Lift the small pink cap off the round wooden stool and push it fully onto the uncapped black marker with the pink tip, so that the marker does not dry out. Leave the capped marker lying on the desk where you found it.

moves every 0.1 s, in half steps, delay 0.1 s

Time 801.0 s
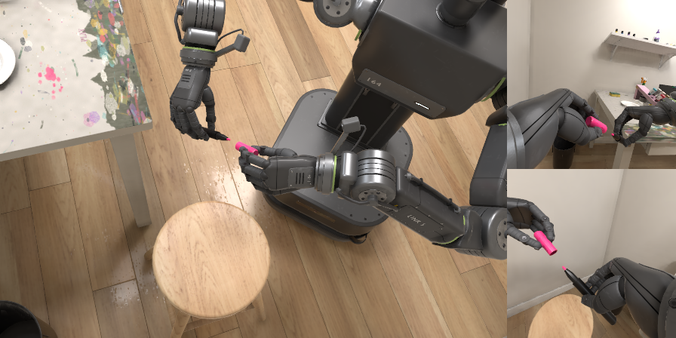C565 R504681350539582458440489421009t513530604i518553607m504552607r490550602l477565591e504653462 L522664332440554559579530553008t512471604i518449605m503452605r489455602l477454592e633682307

L497510523488488503500t502486495i499510496
L495510526489488504500m500504498
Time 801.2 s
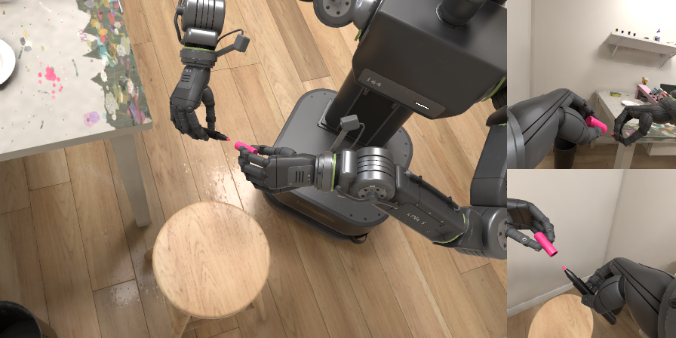C565 R504681350539582458440489421009t513530604i518553607m504552607r490550602l477565591e504653462 L522665333439555557578531554008t512471604i518449605m503452605r489455602l477454592e633682307

L492512523493490501500t501487495
L489514519
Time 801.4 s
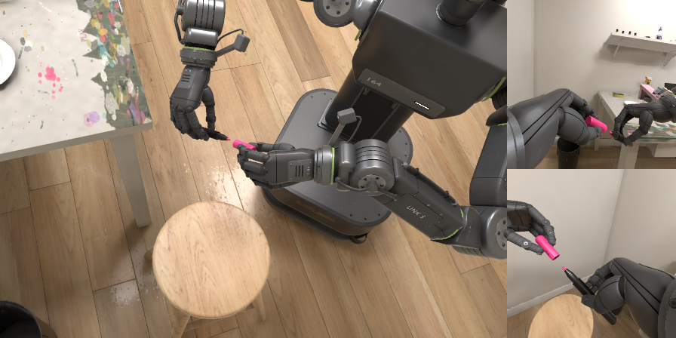C565 R504681350539582458440489421009t513530604i518553607m504552607r490550602l477565591e504653462 L521666334436556553576534555007t512470604i517448605m503452605r489455602l477454592e633682307

L486514518
L484516517
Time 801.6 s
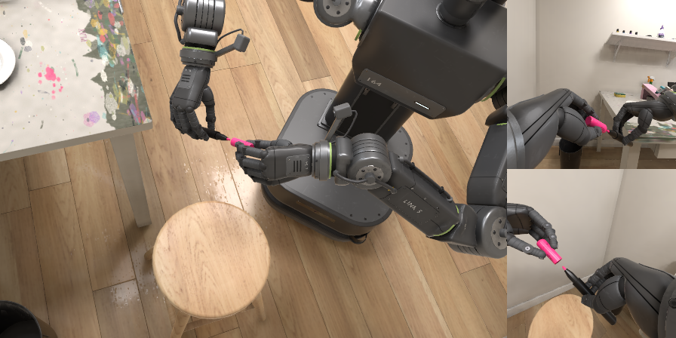C565 R504681350539582458440489421009t513530604i518553607m504552607r490550602l477565591e504653462 L520667336435557551575535557007t512471604i517449605m503453605r489455602l477454592e632683308

L483518519
L483520519
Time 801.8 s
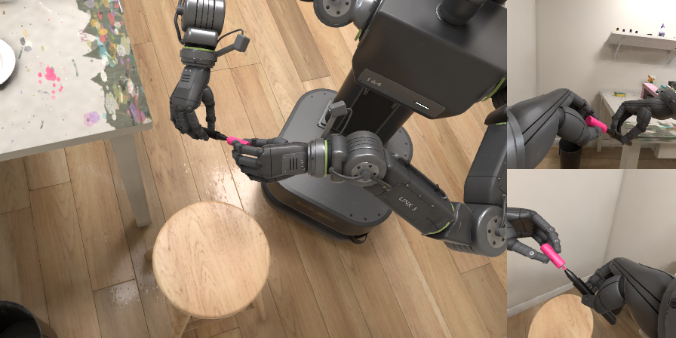C565 R504681350539582458440489421009t513530604i518553607m504552607r490550602l477565591e504653462 L519669337435557550575535557007t512471604i517449605m503453605r489455602l477454592e630684309

L481520518
L481520518
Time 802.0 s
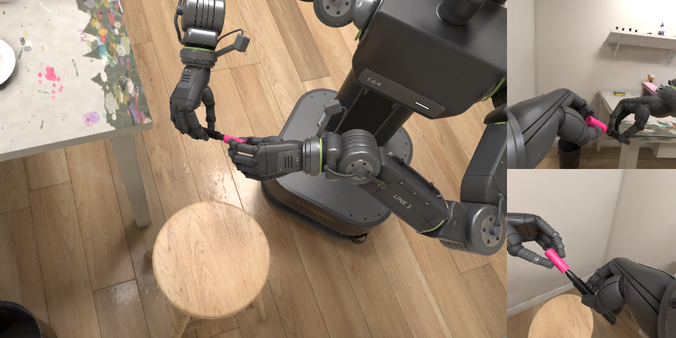C565 R504681350539582458440489421009t513530604i518553607m504552607r490550602l477565591e504653462 L517670339435557550575535557007t512471604i517449605m503453605r489455602l477454592e629685310

L481518518
L484516517
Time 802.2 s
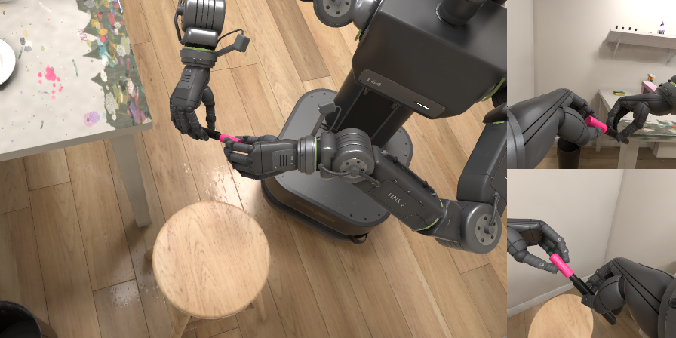C565 R504681350539582458440489421009t513530604i518553607m504552607r490550602l477565591e504653462 L515672340435557550575535557007t512471604i517449605m503453605r489455602l477454592e627686311

L486514513
L488512512
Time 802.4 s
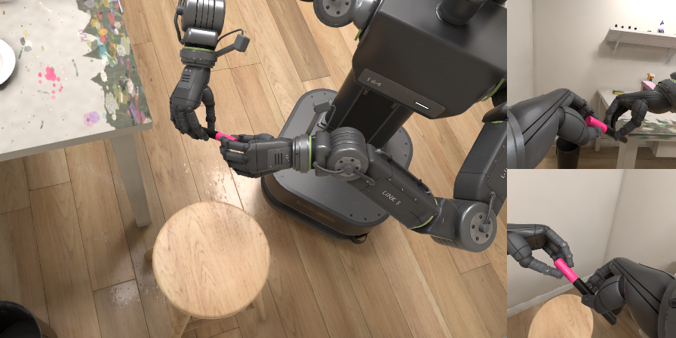C565 R504681350539582458440489421009t512530604i518553607m504552607r490550602l477565591e504653462 L514673341435557550575535557007t512471604i517449605m503453605r489455602l477454592e626687312

L491510511t501485495i500511496
L493508510t501483494i500512496m501504499
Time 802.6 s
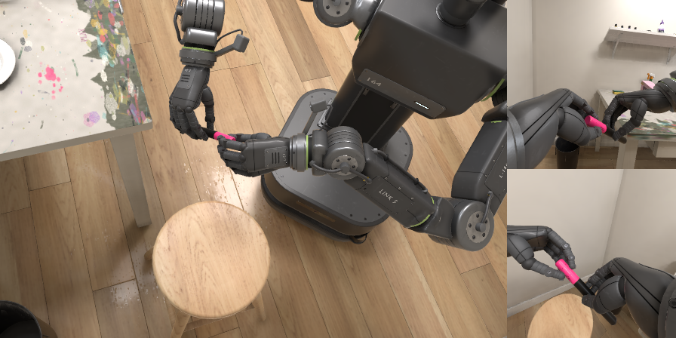C565 R504681350539582459440489421009t512530604i518553607m504552607r490550602l477565591e504653462 L513674342435557550574535557007t512471604i517449605m503453604r489455602l477454592e625688312

Rr499498500 L498506506t502480492i499513495
Rr499496500 L501502503
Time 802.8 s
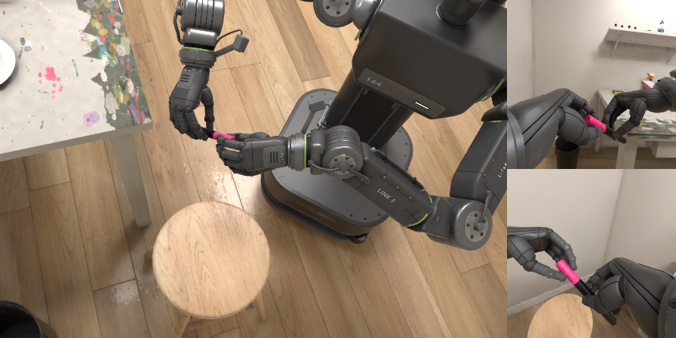C565 R504681350539582459440489421009t511530604i518553607m504552607r490550602l477565591e505653462 L512675342435557550574535557007t512471604i518449605m503453604r489455602l477454592e625688313

Rr499494499 L508496497
Rr501492498 L513490495i499514495
